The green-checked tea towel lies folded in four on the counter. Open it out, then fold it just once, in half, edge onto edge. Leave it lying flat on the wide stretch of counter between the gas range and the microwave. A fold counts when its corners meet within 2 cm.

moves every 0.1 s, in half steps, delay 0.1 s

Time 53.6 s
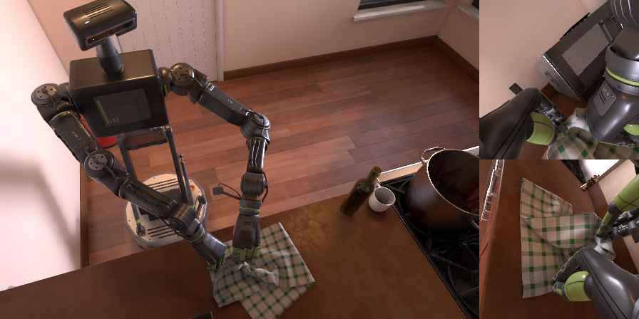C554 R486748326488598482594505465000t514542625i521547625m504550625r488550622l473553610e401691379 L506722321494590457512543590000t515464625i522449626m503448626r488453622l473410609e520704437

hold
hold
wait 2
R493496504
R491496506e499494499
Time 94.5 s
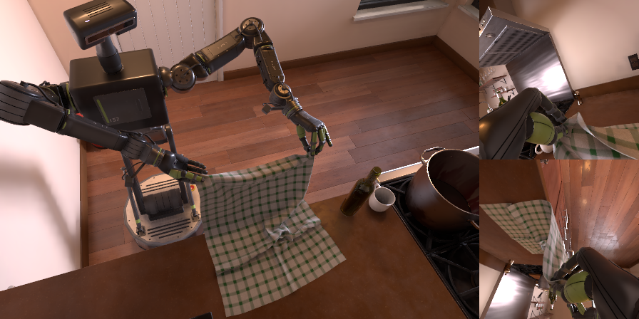C554 R476694370591487461524594524000t514538625i522550626m503547626r487547622l473548609e370627380 L566692400524575438435560547000t515464625i522449626m503448626r488453622l473410609e515658511

R485486539496492499500 L485474548499506499500
R483484542496490499500 L482472551497508500500
R481482546496488499500 L481470552497508500500
R481484544496490499500 L481470552500508500500
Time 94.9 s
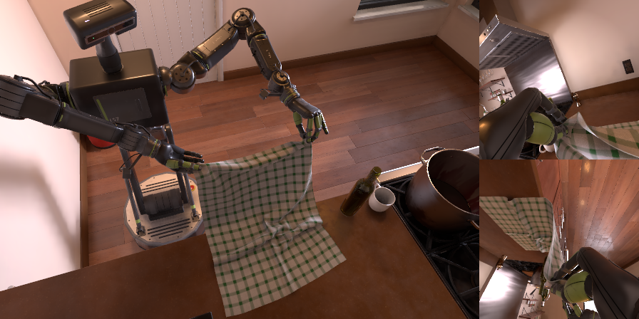C554 R474691379593485468523595523000t514538625i522550626m503547626r487547622l473548609e368625382 L562687410521574436438561549000t515464625i522449626m503448626r488453622l473410609e508653520

R483486539496492499500 L481472549500508500500
R487486535496492499500 L484476544497506500500
R490488530497492500500 L488478537497506500500
R490490524497494500500 L491482531
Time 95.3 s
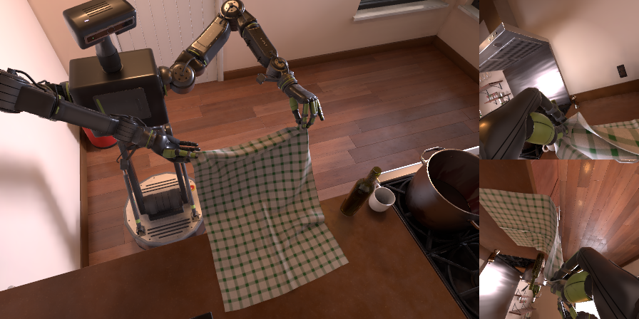C554 R471688388595483474522595521000t514538625i522550626m503547626r487547622l473548609e365622384 L559682420518573434441562552000t515464625i522449626m503448626r488453622l473410609e498649527

R490492518499494499500 L493486524500504500500
R493494510 L493492513
hold
hold
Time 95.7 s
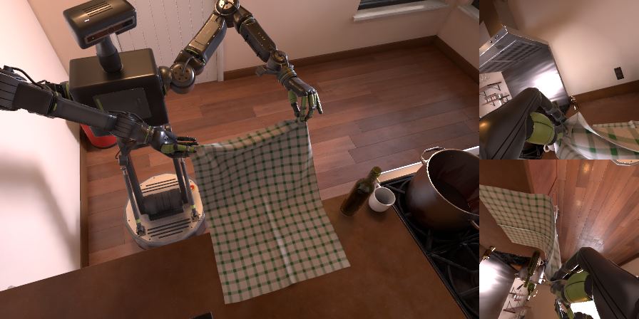C554 R470687391596483478522595521000t514538625i522550626m503547626r487547622l473548609e364621384 L558680424516572433442562553000t515464625i522449626m503448626r488453622l473410609e493647529

L499498499
hold
hold
L499496499
